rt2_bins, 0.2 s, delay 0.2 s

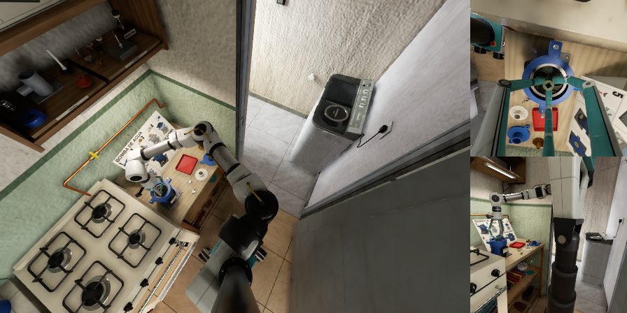R 561 -20 945, 0 0 -100, 98 -21 0, 19, tips 0 -16 199, 13 8 199, -14 8 199. Base. Camera 19 -56 1984, 28 -36 -89, -78 -62 0

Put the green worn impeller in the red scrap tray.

0 128 128 129 128 128 128 250 128 128 128 128 128 128 128 128 128 128 128 128
